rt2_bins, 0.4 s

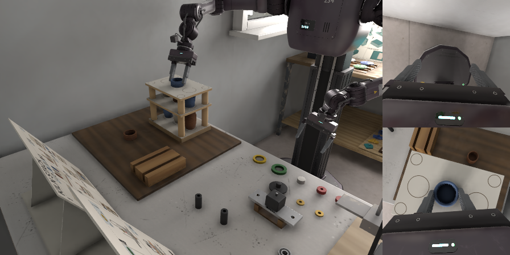R 575 -331 932, 47 18 -87, 37 -93 0, 51. L 213 115 679, 22 -19 -96, 5 -98 20, 110. Base. Camera 1254 542 1322, -57 -66 -49, -75 66 -1

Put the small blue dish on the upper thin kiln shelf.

0 128 128 128 128 128 128 107 128 128 128 128 128 128 0 128 128 128
